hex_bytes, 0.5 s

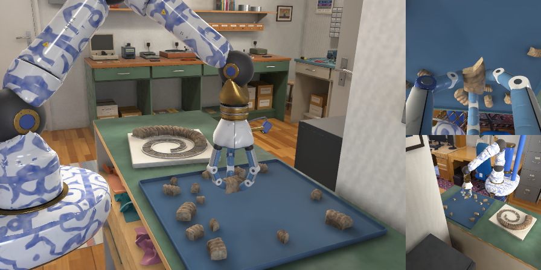R 70 358 745, 0 100 0, -1 0 -100, 34, tips 0 -26 146, 25 15 147, -18 11 145. Base. Camera 441, 1 32 95, 100 -2 0

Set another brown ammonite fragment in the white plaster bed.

6C42377E77F080C547DCA8008008008017F380B80080480E800800800
